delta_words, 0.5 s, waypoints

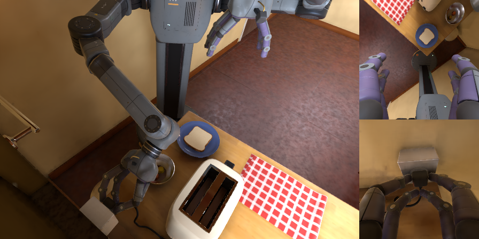R -141 662 197, -52 54 -66, -78 3 63, 35, tips 21 -24 173, 22 30 175, -22 9 176, -22 -9 176. L 209 369 596, 0 100 0, -100 0 -8, 151, tips 22 88 176, 22 -88 176, -22 -88 176, -22 88 176. Camera 820, 6 78 62, 100 -8 0

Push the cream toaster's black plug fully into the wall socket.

R right 3 down 2 away 5 tipaway 0 open 14t501490502i500503500m500523500r500478500 L right 0 tipaway 0
